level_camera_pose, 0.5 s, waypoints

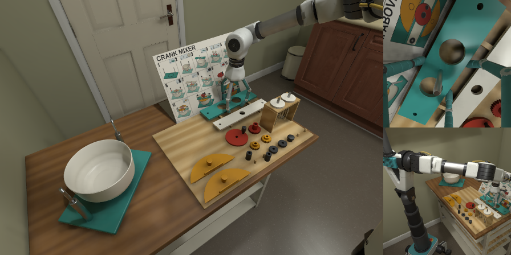R 157 587 745, 0 100 0, 55 0 -84, 83, tips 0 -53 199, 36 26 199, -37 26 199. Base. Camera 616, -3 70 72, 100 5 0
R539647436500600500555500416083t500500500i500500500m500500500 B500500500

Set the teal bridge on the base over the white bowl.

R539635436500600500555500416067t500522498i496479498m504480498
